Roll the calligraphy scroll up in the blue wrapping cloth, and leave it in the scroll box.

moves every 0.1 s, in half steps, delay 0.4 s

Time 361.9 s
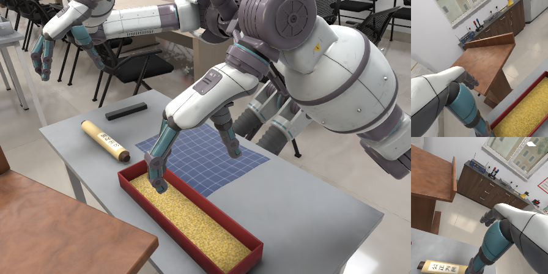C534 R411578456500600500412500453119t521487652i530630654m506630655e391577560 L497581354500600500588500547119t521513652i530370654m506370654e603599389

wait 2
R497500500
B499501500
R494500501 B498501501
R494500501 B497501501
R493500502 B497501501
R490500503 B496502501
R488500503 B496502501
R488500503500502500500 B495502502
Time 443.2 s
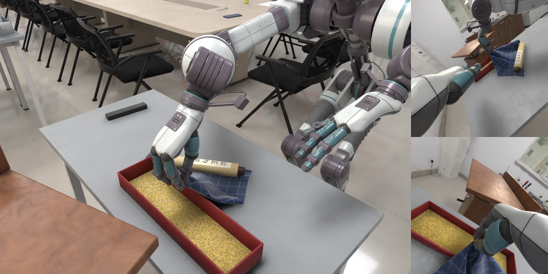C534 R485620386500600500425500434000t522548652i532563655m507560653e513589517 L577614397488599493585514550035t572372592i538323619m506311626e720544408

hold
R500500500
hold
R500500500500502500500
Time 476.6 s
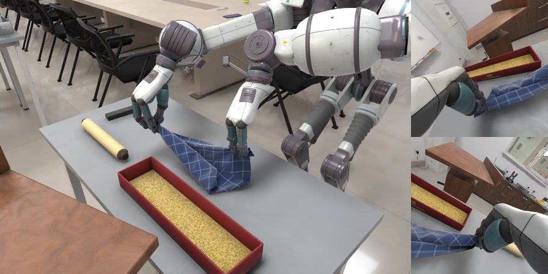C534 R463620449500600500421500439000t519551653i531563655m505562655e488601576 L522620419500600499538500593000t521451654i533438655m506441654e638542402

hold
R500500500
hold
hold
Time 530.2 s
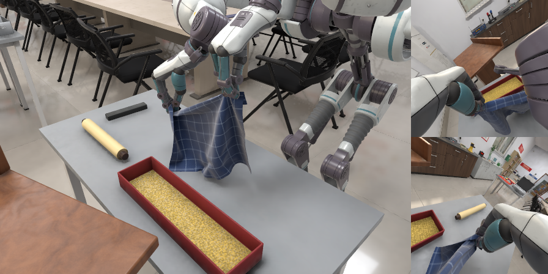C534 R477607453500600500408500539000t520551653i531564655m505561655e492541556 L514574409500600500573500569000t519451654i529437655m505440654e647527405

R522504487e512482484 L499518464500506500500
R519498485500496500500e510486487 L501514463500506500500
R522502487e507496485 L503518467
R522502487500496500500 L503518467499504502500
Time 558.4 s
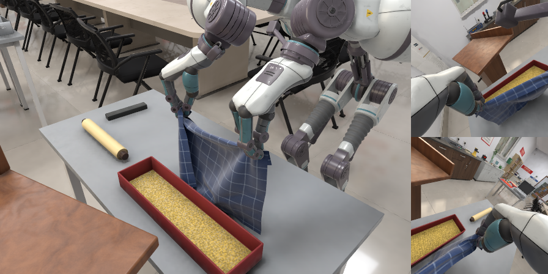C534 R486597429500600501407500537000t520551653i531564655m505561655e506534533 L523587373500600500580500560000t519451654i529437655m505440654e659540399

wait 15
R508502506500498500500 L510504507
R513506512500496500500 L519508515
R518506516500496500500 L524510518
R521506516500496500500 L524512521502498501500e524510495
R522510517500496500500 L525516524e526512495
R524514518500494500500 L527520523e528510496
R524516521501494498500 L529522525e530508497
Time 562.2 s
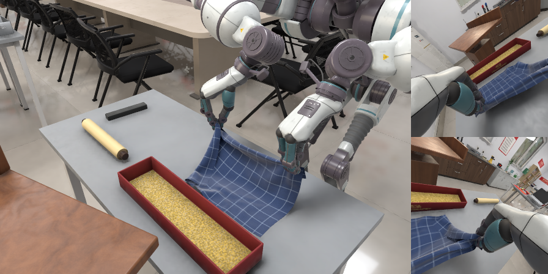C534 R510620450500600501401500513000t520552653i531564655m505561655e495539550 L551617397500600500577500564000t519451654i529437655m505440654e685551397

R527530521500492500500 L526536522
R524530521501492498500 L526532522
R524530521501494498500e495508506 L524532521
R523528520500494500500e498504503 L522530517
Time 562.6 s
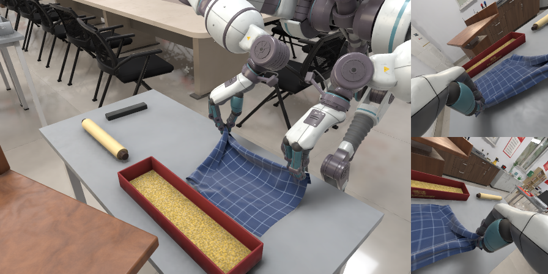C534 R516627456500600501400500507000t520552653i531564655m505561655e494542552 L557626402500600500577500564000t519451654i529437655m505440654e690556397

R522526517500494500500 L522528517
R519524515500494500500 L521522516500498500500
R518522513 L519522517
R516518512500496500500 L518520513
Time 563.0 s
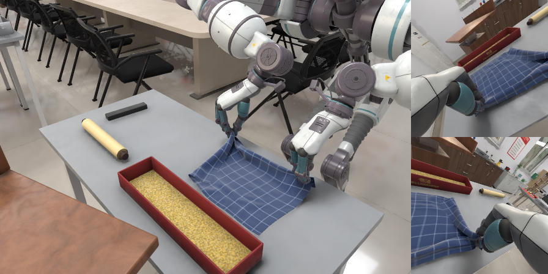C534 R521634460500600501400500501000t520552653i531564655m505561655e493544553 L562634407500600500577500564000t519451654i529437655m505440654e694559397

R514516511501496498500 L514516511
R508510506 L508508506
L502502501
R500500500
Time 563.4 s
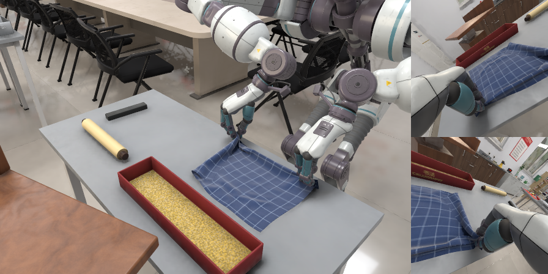C534 R526639464500600501400500497000t520552653i531564655m505561655e492547553 L567639411500600500576500565000t519451654i529437655m505440654e697561398

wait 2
Rt504523490i498486493m501494496
Rt503503497i499506500m501509499
Rt502480500i500519500m501522500
Rt502476501i500522500
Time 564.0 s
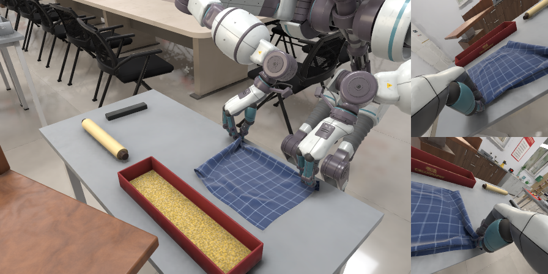C534 R527640465500600501400500496000t520552653i531564655m505561655e492548553 L568640412500600500576500565000t519451654i529437655m505440654e698562398

Rt501475501i500520499m500515500
Rt500489500i500509500m500509500
Rm500506500
hold
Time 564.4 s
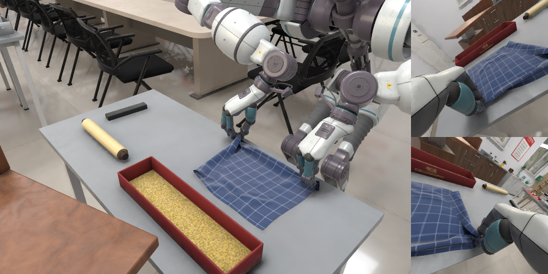C534 R527640465500600501400500496013t521543652i530576655m506577654e492548553 L568640411500600500576500565000t519451654i529437655m505440654e698562398

hold
hold
hold
hold
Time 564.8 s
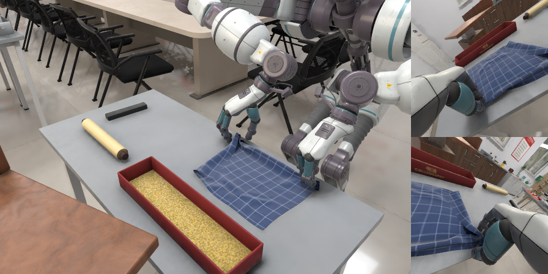C534 R527640465500600501400500496042t522526653i530590655m506588654e492548553 L568640411500600500576500565000t519451654i529437655m505440654e698562398

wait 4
R500494500499500502500
R499482502499500504500
R498474503499500504500e504480501
R496472502500500507500e506474499 Le503504500
R489470494500500507500e507476498
R485472486501500506500
R475468473500500507500
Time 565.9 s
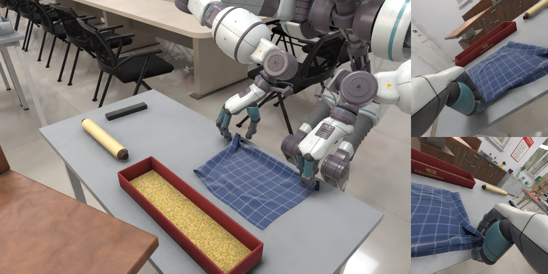C534 R527638465498600501400498496043t522526653i530590655m506589654e492546554 L568640411500600500576500565000t519451654i529437655m505440654e698561398

R467472467500500507500
R464478465501500508500e510482487
R463482462501500508500e511484483 Le500498500
R463486459498500509500e510492480
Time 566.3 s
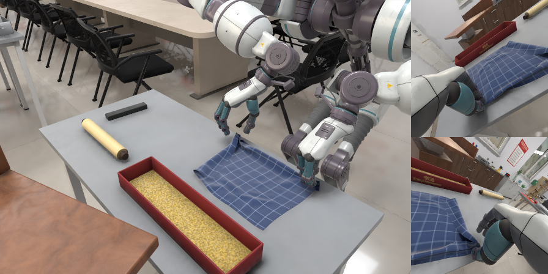C534 R524632463494600500400494496043t522526653i530589655m506589654e493542553 L568640411500600500576500565000t519451654i529437655m505440654e698563398

R463492459498500509500e509498479
R468500463500498507500e510502477
R470498460498498509500e511500476
R472498461498500509500e512502474
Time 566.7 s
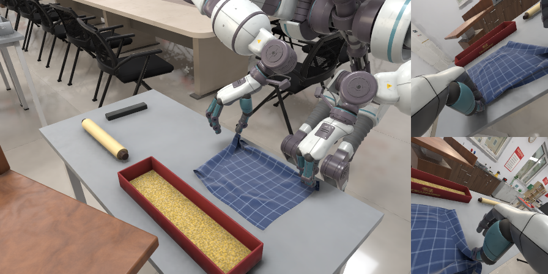C534 R517627456489599501401489496043t522526653i530589655m506589654e495539550 L568640412500600500576500565000t519451654i529437655m505440654e698563398

R473498459498500509500e512502474
R475502463500500507500e511504476
R477498467498500506500
R482502474498500506500
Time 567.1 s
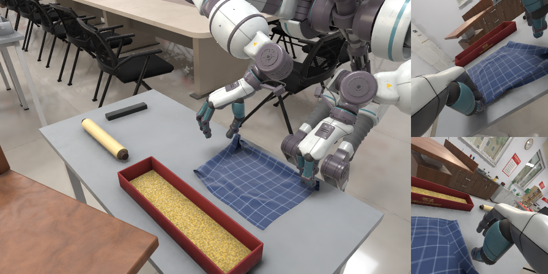C534 R508626446482598500402482496043t522526653i530589655m506589654e498539544 L568640411500600500576500565000t519451654i529437655m505440654e698562398

R484504478
R489502482499500504500
hold
hold
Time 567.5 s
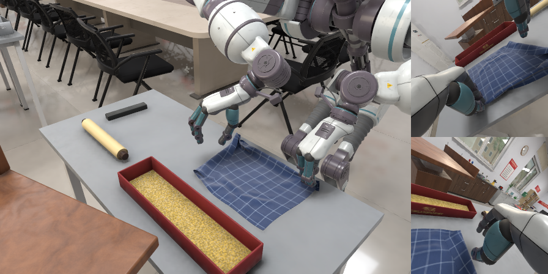C534 R504626439478598500402478496043t522526653i530589655m506589654e500540540 L568640411500600500576500565000t519451654i529437655m505440654e698562398

hold
hold
R498502493
R495506484
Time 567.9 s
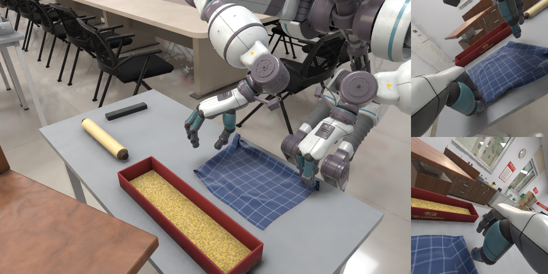C534 R501626435476597500403476496043t522526653i530589655m506589654e501541537 L568640411500600500576500565000t519451654i529437655m505440654e698562398

R495510476
R495512474
R495514474e511506478
R494518475
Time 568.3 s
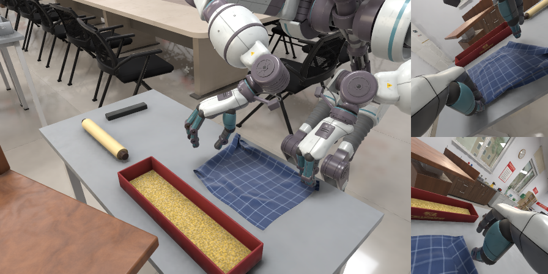C534 R501626435475597500403475496043t522526653i530589655m506589654e501541537 L568640412500600500576500565000t519451654i529437655m505440654e698562398

R493520477
R492524481
R491524486
R491526488
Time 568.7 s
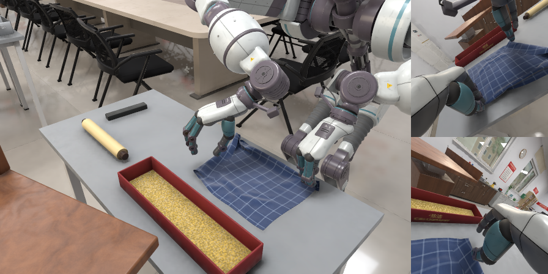C534 R500629429475597500403476496043t522526653i530589655m506589654e504544531 L568640411500600500576500565000t519451654i529437655m505440654e698562398

R495526494
R498524496
R500522497e501510496
R500520500e501508496
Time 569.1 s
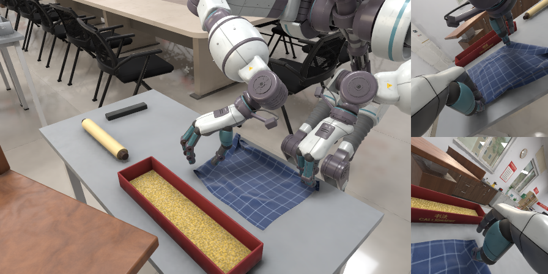C534 R498634425476597500403476496043t522526653i530589655m506589654e505548528 L568640411500600500576500565000t519451654i529437655m505440654e698562398

R498512503e499502502
R494506505
R491506508500500500500
R490506510t499499501
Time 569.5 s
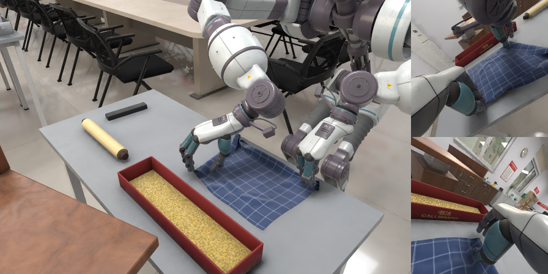C534 R498640424476597500403476496043t522526653i530589655m506589654e505551527 L568640412500600500576500565000t519451654i529437655m505440654e698563398

R486506512
R482506514
R481506515
R482506517
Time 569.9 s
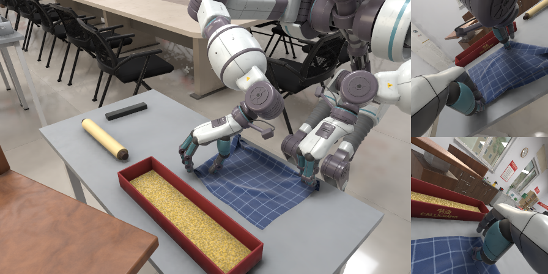C534 R497640425476597499403476496042t522527653i530589655m506589654e504551528 L568640412500600500576500565000t519451654i529437655m505440654e698562398

R482506517t498499500
R481506515e493496512
R481506515e494496511
R481508515t498500500e493498512
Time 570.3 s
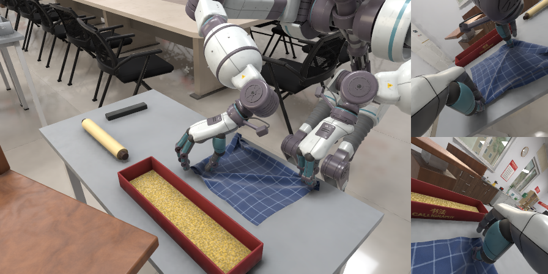C534 R494640428476597499403476496042t522527653i530589655m506589654e502551532 L568640412500600500576500565000t519451654i529437655m505440654e698562398

R481508515
R483508515
hold
Rt498501500
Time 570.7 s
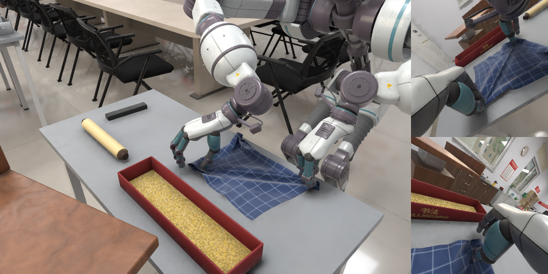C534 R491639430476597499403476496043t522526653i530589655m506589654e500550535 L568640412500600500576500565000t519451654i529437655m505440654e698562398

hold
hold
Rt498501500
hold
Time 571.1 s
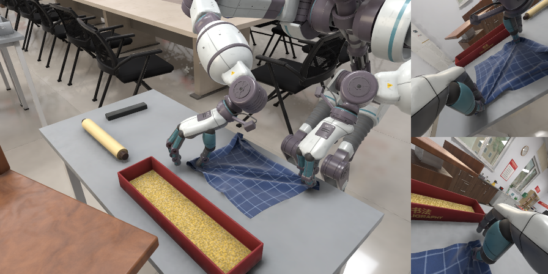C534 R488640433476597499403476496043t521526653i530589655m506589654e499549537 L568640412500600500576500565000t519451654i529437655m505440654e698563398

hold
hold
hold
hold
hold
Rt499500500
hold
Rt499499500
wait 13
R495508504
R492508507t500499500
R488508509
R486508509
R484508511
R483508512
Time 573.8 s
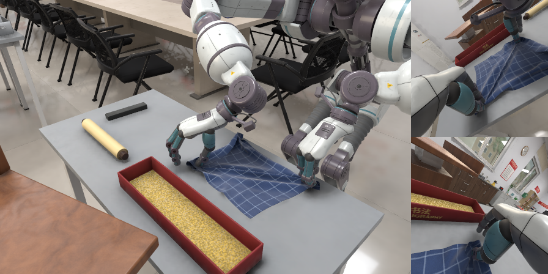C534 R487640433476597499403476496043t521526653i530589655m506589654e499549537 L568640412500600500576500565000t519451654i529437655m505440654e698563398

R482508514t498501500
R480508513e497496508
R483508512
R483508512
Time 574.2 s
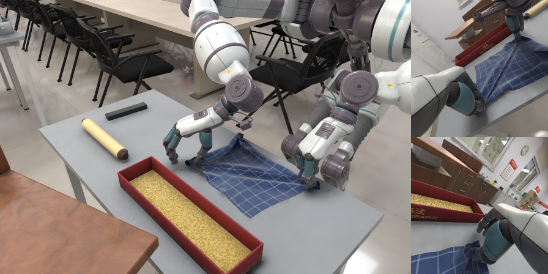C534 R485640435476597499403476496043t522526653i530589655m506589654e498550539 L568640412500600500576500565000t519451654i529437655m505440654e698563398

R486508512
R487508510
R490508507t498501500
R495508504
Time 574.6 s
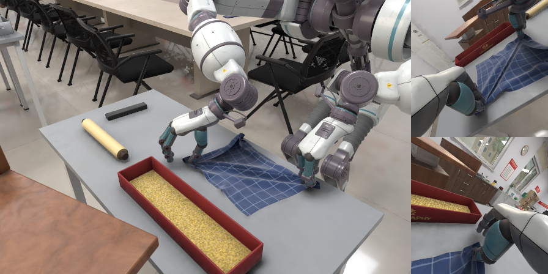C534 R482640437476597499403476496043t522526653i530589655m506589654e497549542 L568640412500600500576500565000t519451654i529437655m505440654e698562398

hold
hold
hold
hold
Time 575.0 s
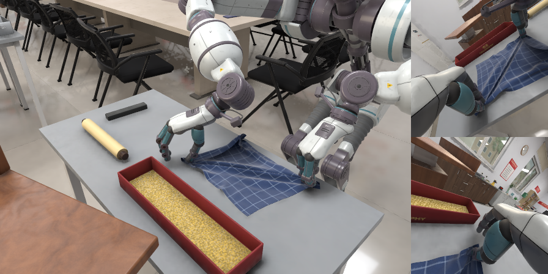C534 R480640438476597499403476496042t521527653i530589655m506589654e496549544 L568640412500600500576500565000t519451654i529437655m505440654e698562398

hold
hold
Rt498500500
hold
Rt498499500
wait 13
Rt499499500
hold
hold
R496508502t499498500
R492508504
R488508506
R486508509t498500500
R482508511
R482508511t498501500
R482508511t498502500
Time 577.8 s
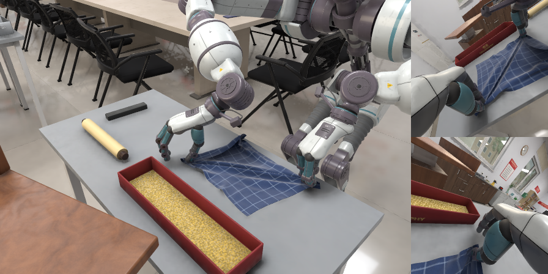C534 R479640439476597499403476496044t522525653i530589655m506589654e495549544 L568640412500600500576500565000t519451654i529437655m505440654e698562398

R482506511e498496506
R482506511
R482506511t499502501
R482504511
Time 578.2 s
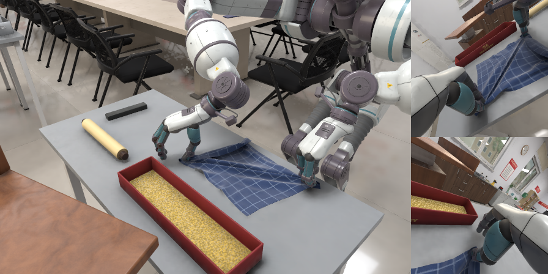C534 R476640440476597499403476496044t521525653i530589655m506589654e494549547 L568640412500600500576500565000t519451654i529437655m505440654e698562398

R482500511
R482496511t500502500
R483490509t500503499
R487478508t501501499
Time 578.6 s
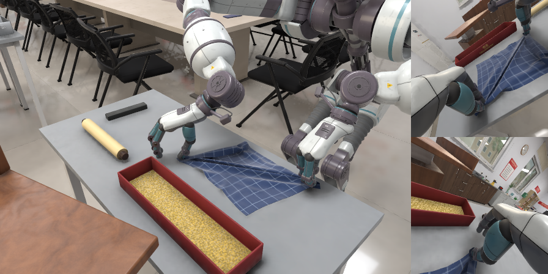C534 R473639442476597499403476496043t520526654i530589655m506589654e493548549 L568640412500600500576500565000t519451654i529437655m505440654e698562398

R489470504t501499500
R489466504e502476511
R490464503t500499500
R492462504
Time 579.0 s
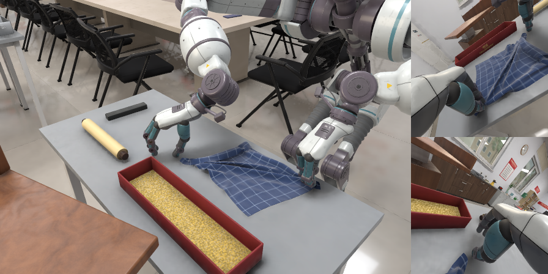C534 R469638444476597500403476496041t521528654i530589655m506589654e492547552 L568640411500600500576500565000t519451654i529437655m505440654e698562398

R494464505
R496480505
hold
hold
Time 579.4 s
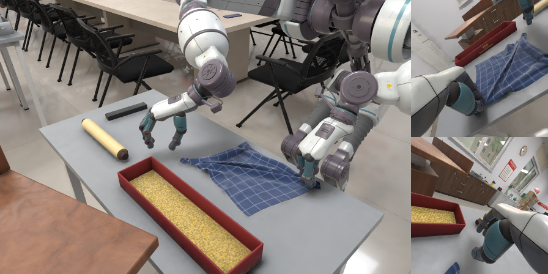C534 R467632445476597499403476496042t521527654i530589655m506589654e493544554 L568640411500600500576500565000t519451654i529437655m505440654e698563398

hold
hold
hold
hold
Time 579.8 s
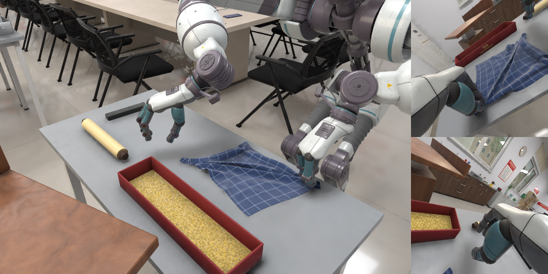C534 R466627446476597499403476496042t521527653i530589655m506589654e492542556 L568640412500600500576500565000t519451654i529437655m505440654e698563398

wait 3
R514498498500496497500t500499500i500501500m500501500
R529496495501490496500t500495500i500504500m500505500e501490506
R539496495501486496500t500492500i500508500m500508500e501488506
R544496496501486496500t500490500i500510500m500510500e500490507
R549498495500484493500t500489500i500511500m500510500e498494509
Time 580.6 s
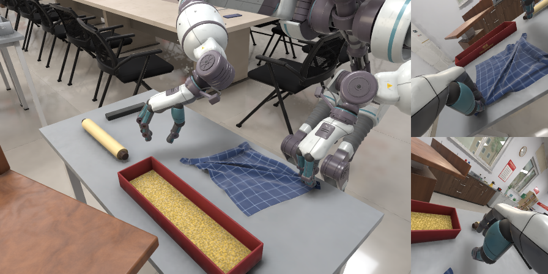C534 R467627446476597499403476496042t521527653i530589655m506589654e492542556 L568640411500600500576500565000t519451654i529437655m505440654e698563398

R552500494502482491500t500489500i500510500m500510500e498494509
R558498494502482491500e499494512
R563496493500480493500e499492512
R566500495502478491500e498496509
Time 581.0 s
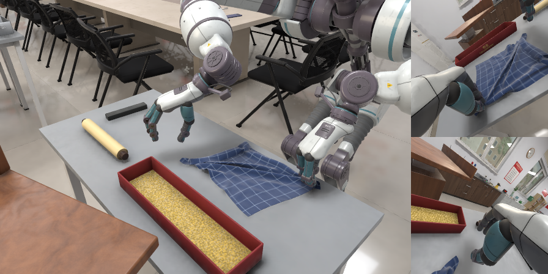C534 R474626445479598498403479487058t521519653i530597655m506598655e492540557 L568640411500600500576500565000t519451654i529437655m505440654e698562398

R566492492502478491500e501490506
R569504495502478491500e500500500
R571506496503478492500e501498498
R574508496503478492500e504496495
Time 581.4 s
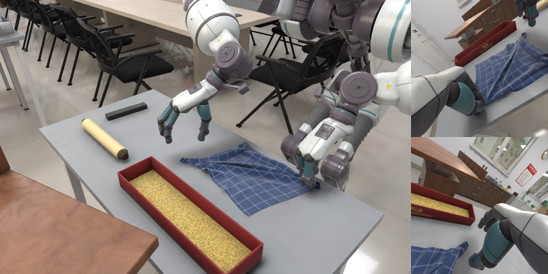C534 R487626444485599497405484473078t521509653i530607655m506607655e492539558 L568641412500600500576499565000t519451654i529437655m505440654e698563398

R578510497503478492500
R572510497502478494500
R566516500502480494500
R556524500502482494500e502506487
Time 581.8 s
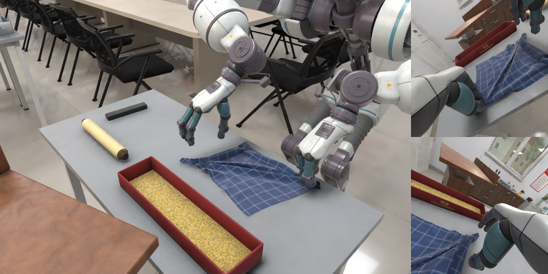C534 R505626442491600496411490456078t521509653i530607655m506607655e493537558 L568640412500600500576500565000t519451654i529437655m505440654e698563398

R546526495504486495500e502506484
R534528495502490497500e501514486
R526536499502492497500e498522489
R514538501502494497500e498520493
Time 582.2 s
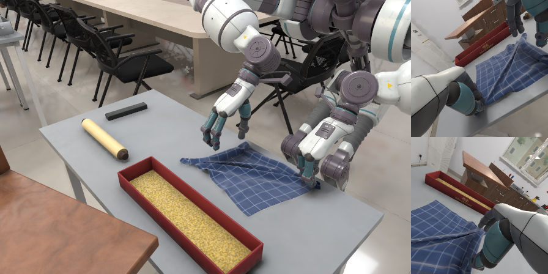C534 R520629442495600497418495442078t521509653i530607655m506607655e493539556 L568640412500600500576500565000t519451654i529437655m505440654e698562398

R507532500500496497500e496518495
R504522501 Le500496500
hold
hold
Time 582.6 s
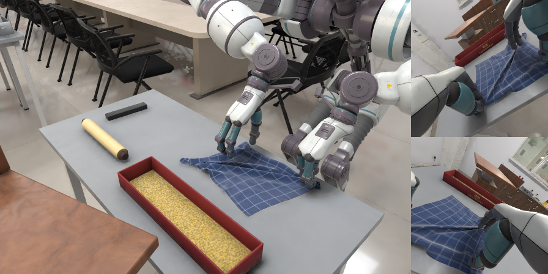C534 R527635442497600499423497437078t521509653i530607655m506607655e493541553 L568640412500600500576500565000t519451654i529437655m505440654e698563398

R498498499500500500500
hold
hold
hold
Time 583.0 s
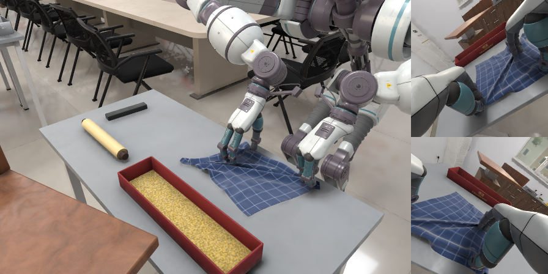C534 R528640442499600499424498435078t521509653i530607655m506607655e493544553 L568640412500600500576500565000t519451654i529437655m505440654e698562398

hold
hold
hold
hold
R500502500
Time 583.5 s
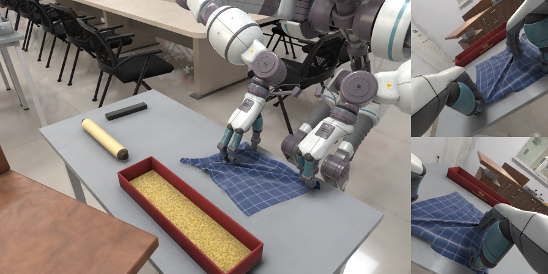C534 R528640442499600499424498435078t521509653i530607655m506607655e493545553 L568640411500600500576500565000t519451654i529437655m505440654e698562398

R502506501501500498500
R502508501
R499508502e501498498
R494504505
R491500508
R490500510
R492500511
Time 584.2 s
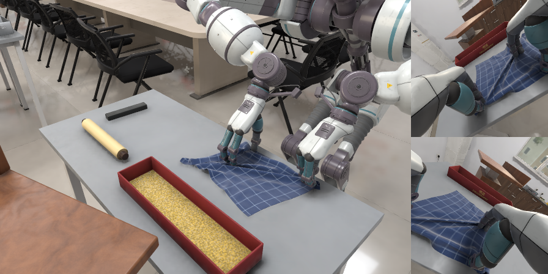C534 R528641442499600500424499435078t521509653i530607655m506607655e493545553 L568640411500600500576500565000t519451654i529437655m505440654e698562398

R490500513
R489500514
R488500516
R489500514
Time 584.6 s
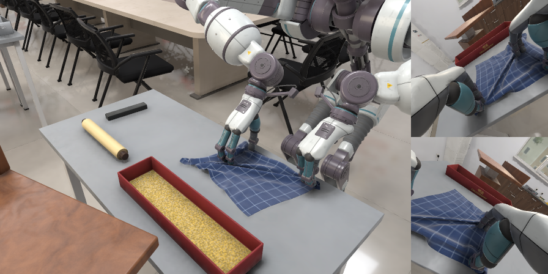C534 R526641444499600499424499435078t521509653i530607655m506607655e492545554 L568640412500600500576500565000t519451654i529437655m505440654e698562398

R488500513e498494513
R488500513
R489500514
R489502514
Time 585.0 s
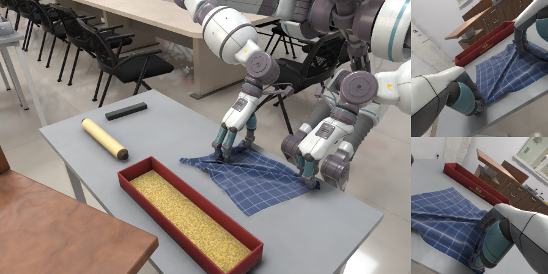C534 R524641447499600499424499435078t521509653i530607655m506607655e491545558 L568640411500600500576500565000t519451654i529437655m505440654e698562398

R488500513
R489498514
R490498513
R490500510
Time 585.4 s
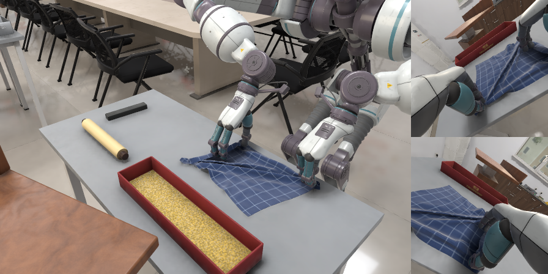C534 R521641450499600499424499435078t521509653i530607655m506607655e489545563 L568640411500600500576500565000t519451654i529437655m505440654e698562398

R494500505
hold
R500500500
hold
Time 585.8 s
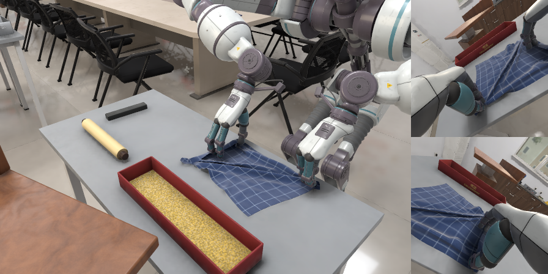C534 R519641453499600499424499435078t521509653i530607655m506607655e489545566 L568640412500600500576500565000t519451654i529437655m505440654e698562398

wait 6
R498500503
R495498506e501492506
R492500511
R490500513
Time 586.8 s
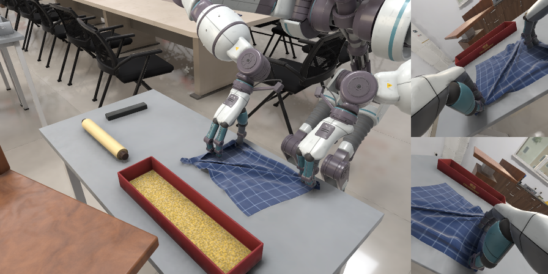C534 R518641453499600500424499435078t521509653i530607655m506607655e488545567 L568640411500600500576500565000t519451654i529437655m505440654e698562398

R489502514
R489502514
R489502514
R489500514
